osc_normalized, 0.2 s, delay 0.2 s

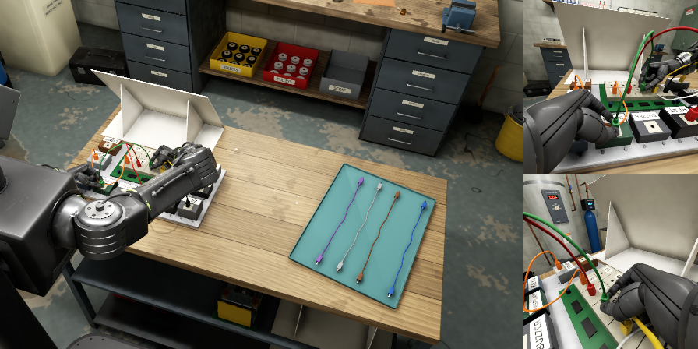R 579 -19 58, -35 63 -70, 87 49 0, 1, tips 13 29 104, 14 48 105, 6 38 53, -9 36 47, -18 35 43. L 450 104 56, 15 -70 -70, -98 -17 -4, 0, tips 11 -32 104, 13 -47 105, 5 -38 53, -8 -36 47, -18 -35 42. Base. Camera -357 -635 1214, 65 16 -74, 29 -96 5

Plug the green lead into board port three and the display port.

[-0.003, -0.002, -0.016, 0.000, 0.000, 0.000, 1.00, 0.001, 0.035, -0.016, 0.007, -0.028, -0.017, 0.000, 0.000, 0.000, 0.000, 0.000, 0.000, 0.000, 0.000, 0.000, 0.000, 0.000, 0.000, 0.000, 0.000, 0.000, 1.00, 0.000, 0.000, 0.000, 0.000, 0.000, 0.000, 0.000, 0.000, 0.000, 0.000, 0.000, 0.000, 0.000, 0.000, 0.000, 0.000, 0.000, 0.000]
